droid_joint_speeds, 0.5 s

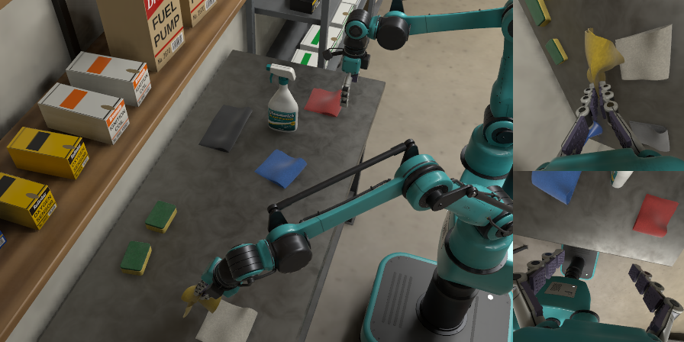R joints -3 9 106 0 90 3, 502 -153 238, 0 0 -100, 0 -100 0, 116. L joints 42 48 103 23 70 -140, 669 621 173, 49 -4 -87, -87 7 -50, 3. Torso joints 150. Camera 274 1207 1399, 25 -61 -75, -94 -35 -2

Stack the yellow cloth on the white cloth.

[0.00, 0.00, 0.00, 0.00, 0.00, 0.00, 0.00, 0.03, 0.10, -0.09, 0.01, 0.02, -0.01, 1.00, 0.000]
